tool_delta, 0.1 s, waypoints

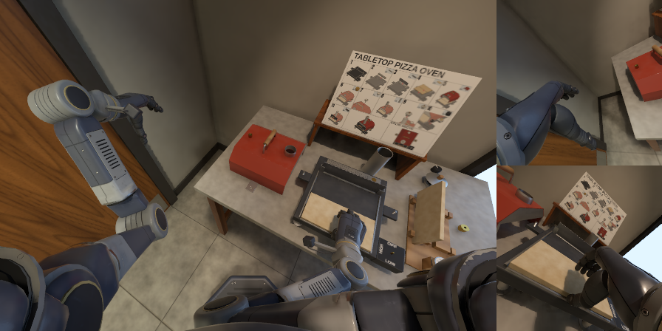R 315 644 231, 22 90 39, 45 -44 77, 50, tips 14 6 124, 21 71 125, 4 71 125, -12 72 122, -28 73 109. L -292 387 446, 4 98 21, -17 21 -96, 96, tips 15 12 123, 21 -106 124, 4 -106 125, -13 -107 122, -28 -104 102. Base. Head 0 53. Camera 764, 0 80 60, 100 0 0

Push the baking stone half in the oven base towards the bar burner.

R500535530501501499467t504535496l500500500 L502497501499500500500 B501499500 E504498
